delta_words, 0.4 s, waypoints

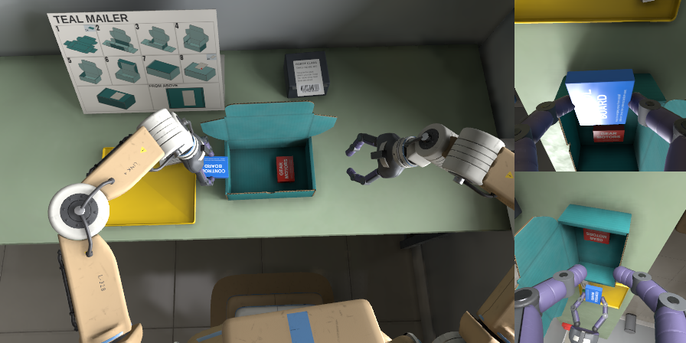R 214 886 298, -48 86 17, 4 21 -98, 25, tips 0 -21 146, 0 21 147. L -125 996 323, 24 97 1, -6 0 100, 50, tips 0 35 146, 0 -32 146. Base. Camera 1930, 0 96 30, 100 0 0

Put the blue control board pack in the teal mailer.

R right 0 open 1t500500500i500500500 L right 87 down 11 away 12 tipaway 1 cw 1 tipright 10 close 15t500486497i500520495 B500500500
